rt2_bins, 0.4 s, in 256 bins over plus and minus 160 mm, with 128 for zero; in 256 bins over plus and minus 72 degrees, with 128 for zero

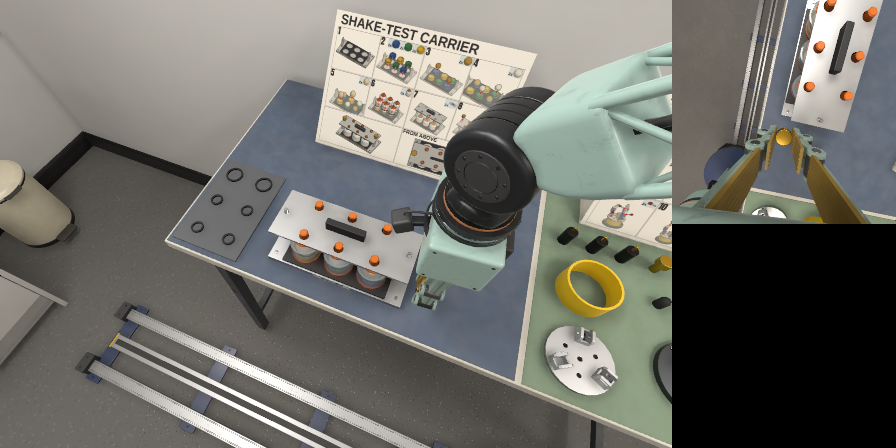R 658 -287 107, 0 -1 -100, 10 -100 1, 28. Base. Camera 713 -27 680, 20 -47 -86, -92 -39 0

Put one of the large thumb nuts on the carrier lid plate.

0 129 127 139 128 128 149 255 128 128 128
